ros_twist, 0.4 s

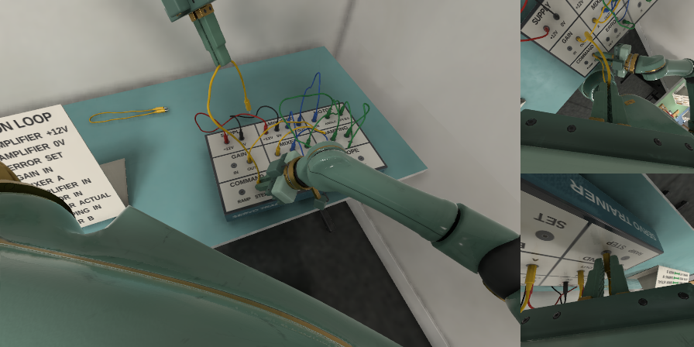R 375 139 87, -4 62 -79, -100 -6 0, 11. L 435 248 364, -15 -47 -87, -15 -86 49, 3. Base. Head 26 60. Camera 133 28 606, 45 21 -87, 43 -90 0

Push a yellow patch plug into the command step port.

right_twist: {linear: {x: -0.001, y: -0.002, z: -0.006}, angular: {x: 0.00, y: 0.00, z: 0.00}}
right_gripper: {position: 0.000}
left_twist: {linear: {x: 0.000, y: 0.000, z: 0.000}, angular: {x: 0.00, y: 0.00, z: 0.00}}
left_gripper: {position: 0.000}
cmd_vel: {linear: {x: 0.000, y: 0.000}, angular: {z: 0.000}}
head: {pan: 0.00, tilt: 0.00}
